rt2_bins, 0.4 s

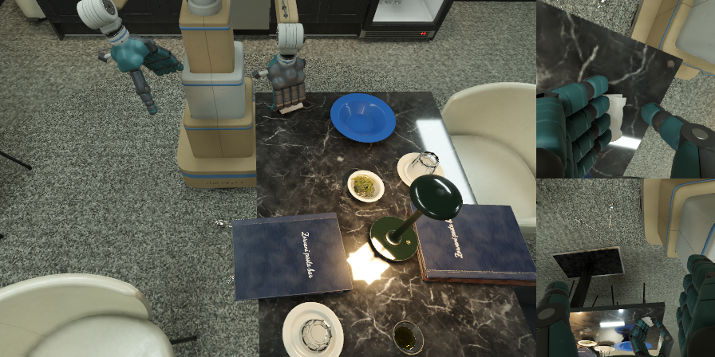R 349 -134 881, 5 37 -93, -99 15 0, 156, tips 0 -96 181, 43 93 184, 14 93 184, -14 93 184, -43 93 184. L 294 276 778, -9 -3 -100, -93 -36 10, 44, tips 0 36 180, 43 -34 184, 14 -34 184, -14 -34 184, -43 -34 184. Camera 1158 179 1630, -51 4 -86, 3 100 2

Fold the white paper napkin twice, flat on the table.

0 128 128 128 128 128 128 0 128 128 128 128 128 128 128 128 128 128 128 128 128 128 128 117 130 123 127 129 115 183 128 128 128 128 128 128 128 127 128 128 127 128 128 127 128
